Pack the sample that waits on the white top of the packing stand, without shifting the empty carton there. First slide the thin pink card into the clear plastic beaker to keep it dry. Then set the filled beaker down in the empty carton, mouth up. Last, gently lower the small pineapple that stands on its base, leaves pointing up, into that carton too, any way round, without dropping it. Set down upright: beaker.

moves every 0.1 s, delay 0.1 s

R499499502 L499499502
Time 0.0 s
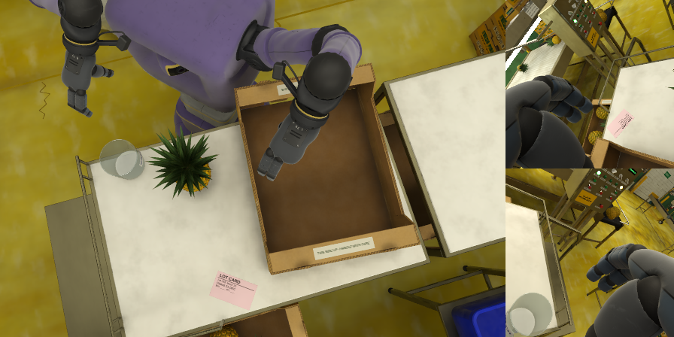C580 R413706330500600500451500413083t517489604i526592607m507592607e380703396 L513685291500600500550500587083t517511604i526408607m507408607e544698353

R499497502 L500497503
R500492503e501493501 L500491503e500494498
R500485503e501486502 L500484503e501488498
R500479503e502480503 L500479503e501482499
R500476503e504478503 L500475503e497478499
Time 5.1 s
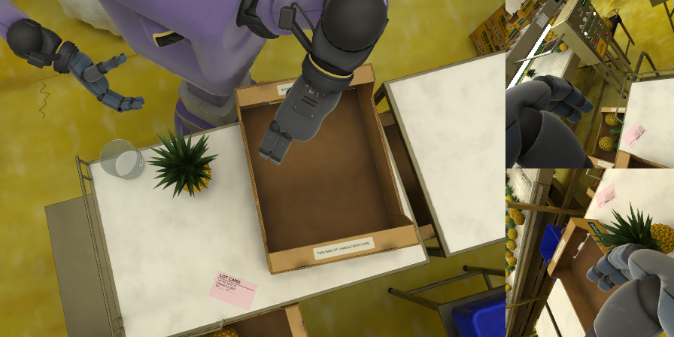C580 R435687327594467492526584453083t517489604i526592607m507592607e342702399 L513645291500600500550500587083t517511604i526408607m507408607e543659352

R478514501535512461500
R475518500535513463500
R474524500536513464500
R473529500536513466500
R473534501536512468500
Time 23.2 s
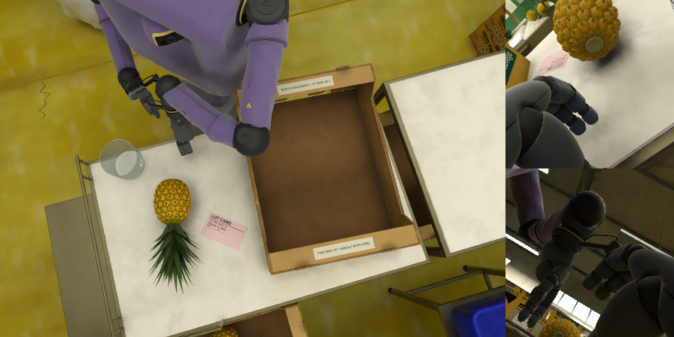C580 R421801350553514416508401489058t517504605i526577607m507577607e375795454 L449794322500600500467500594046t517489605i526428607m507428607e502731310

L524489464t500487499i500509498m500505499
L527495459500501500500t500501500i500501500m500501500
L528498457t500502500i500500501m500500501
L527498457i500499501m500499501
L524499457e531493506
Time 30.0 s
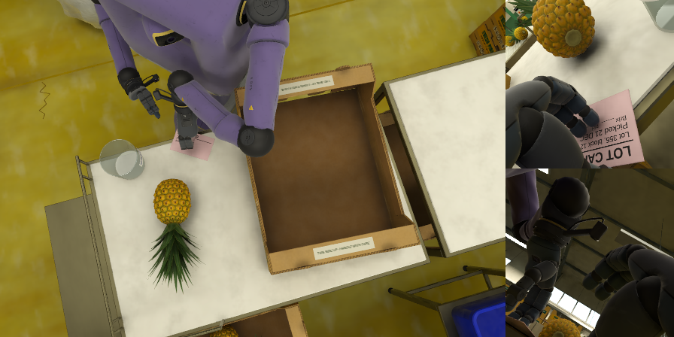C580 R421801350552514416508401489058t517504605i526577607m507577607e375795453 L449802332500600499488501599042t516489606i526431607m507431607e501738312

L500500508
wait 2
Lm500502500
L501498502
L501487502
L502472500m500501500e500475495
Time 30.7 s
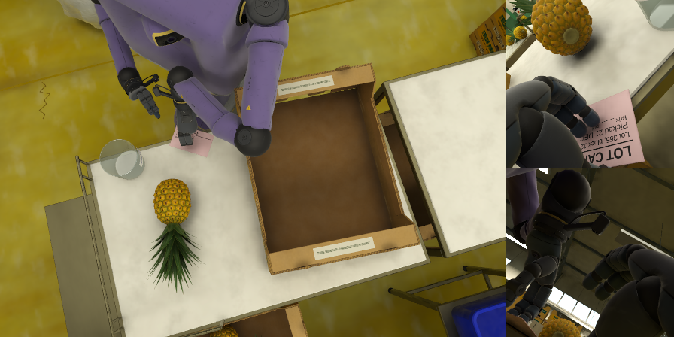C580 R421801350552514416508401489058t517504605i526577607m507577607e375795453 L448801334500600500488500599041t516489606i526432607m507432607e501738312

L506459493m500499500e505457493
L511454484500501500500e517446494
L519459473500502499500e537453496
R502499501500499500500 L525465465500502499500e554466501
R505501499500495499500 L527469461500502500500e559476507
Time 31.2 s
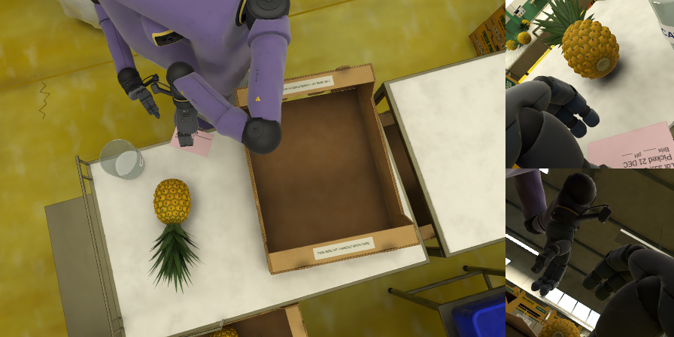C580 R421801350553513416508401489058t517504605i526577607m507577607e375795453 L455780323501600500490500600042t516489606i526431606m507431606e515715310

R507502496499491499500 L528469460500503500500e561481512
R509502494498486499500 L527468460499503500500e557485516
R512504492498483499500 L526469461499502500500e549491518
R514505491499481499500 L526469460499502499500e544497519
R516504490499482499500 L526469460500503499500
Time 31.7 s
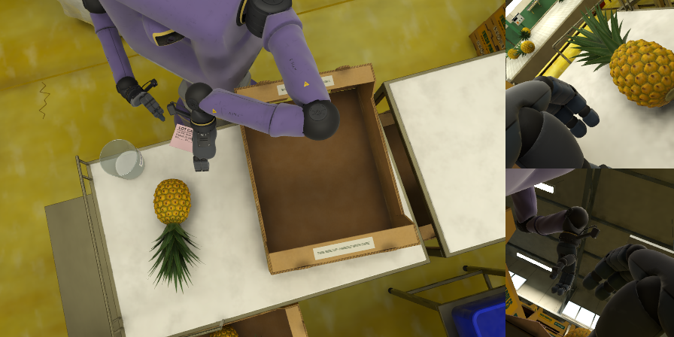C580 R426803347570510430508401493058t517504605i526577607m507577607e372793438 L468765303500600500494500600042t516489606i526431606m507431606e544709318

R522504486499487499500 L526470462
R528503482499493499500 L524471465499502500500
R527502483500497500500 L519478473
R520501488 L513484482
R510500494 L506490491500501499500
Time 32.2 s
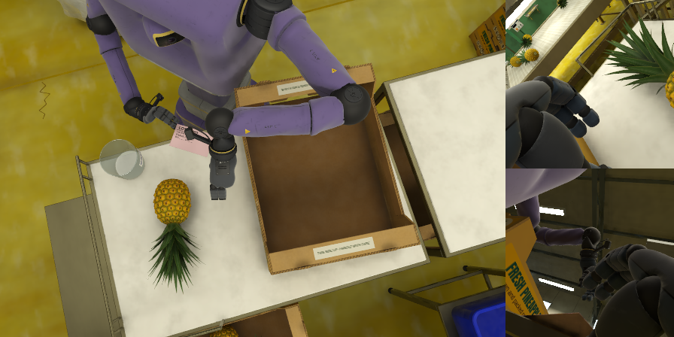C580 R439805339581509442507400495058t517504605i526577607m507577607e380792422 L481752285500600500498500600042t516489606i526431606m507431606e555709325

hold
hold
hold
hold
hold
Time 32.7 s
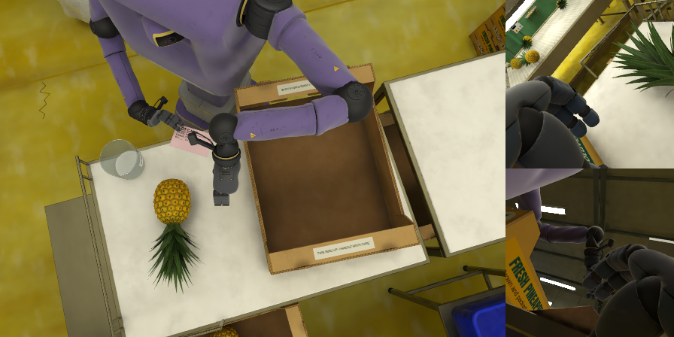C580 R441805337581509442507400495058t517504605i526577607m507577607e381792422 L482751283501600500499500600042t516489606i526431606m507431606e556709325

L500500502
L499500502
hold
R499498502
hold
hold
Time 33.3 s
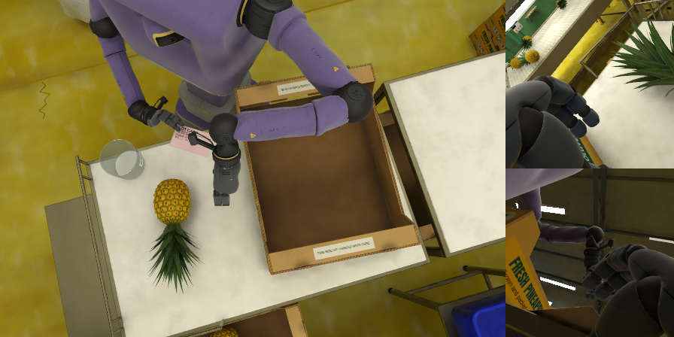C580 R441805338581509442507400495058t517504605i526577607m507577607e381792422 L482751283501600500499500600042t516489606i526431606m507431606e555709325

Rt500507500i500495500m500495500
hold
Ri500495500m500495500
R500499502t500505500i500495500m500495500
Rt500504500i500495500m500495500
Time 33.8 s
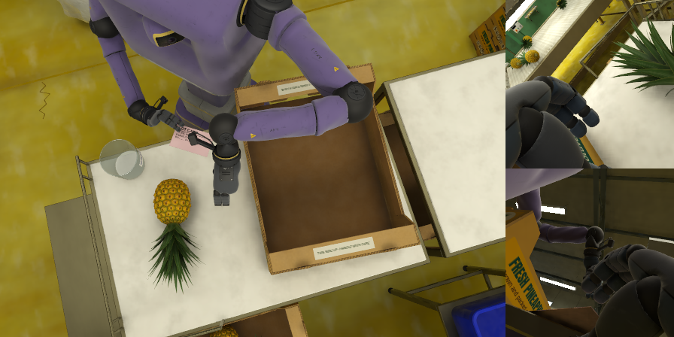C580 R441805338581509442507400495044t517511605i526571607m507571607e381792422 L482751283501600500499500600042t516489606i526431606m507431606e555709325

Rt500504500i500495500m500495500
Rt500503500i500495500m500495500
Rt500503500i500495500m500495500
Rt500504501i500495500m500495500
Ri500494500m500494500
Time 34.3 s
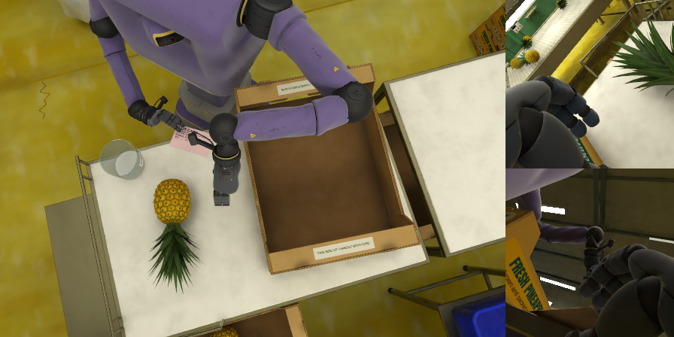C580 R441805338581509442507400495033t517516606i526564607m507564607e381792422 L482751283501600500499500600042t516489606i526431606m507431606e555709325

Rt500504500i500494500m500494500
Rt500505500i500494500m500494500
Rt500505500i500494500m500494500
Rt500505500i500494500m500494500
Rt500505500i500494500m500494500
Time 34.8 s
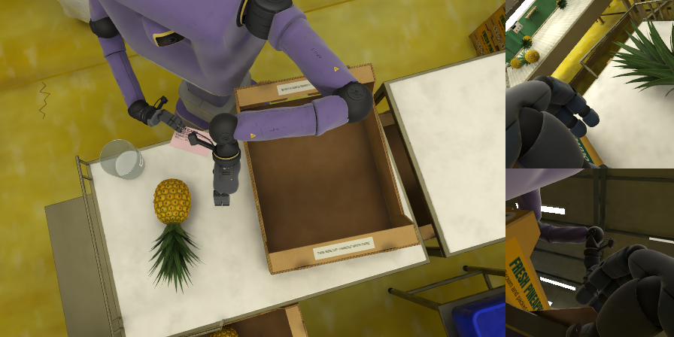C580 R441805338581509442507400495017t517522606i526555607m507555607e381792422 L482751283501600500499500600042t516489606i526431606m507431606e555709325

Rt500505500i500494500m500494500
Rt500506500i500494500m500494500
Rt500506500i500494500m500494500
Rt499506500i500495500m500495500
Rt499506500
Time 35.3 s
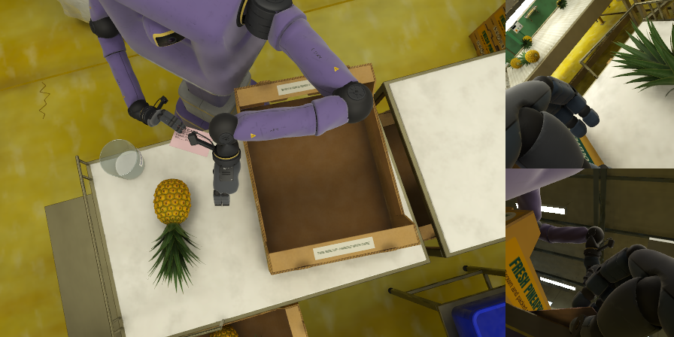C580 R441805338581509442507400495000t517530606i526546607m507546607e381792422 L482751283501600500499500600042t516489606i526431606m507431606e555709325

Rt500506500
Rt501505498i500496498m500498499
Rt501511495i500491495m500495497
Rt502517492i500487493m500492496
Rt502518492i500487493
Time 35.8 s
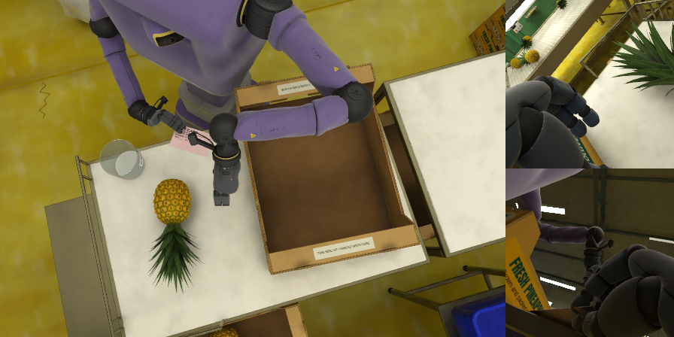C580 R441805338581509442507400495000t517533605i526544606m507544606e381792422 L482751283501600500499500600042t516489606i526431606m507431606e555709325

R499491502
R499478502t502518493
R496465500501501502500
R492455498504504506500
R487454496507506510500
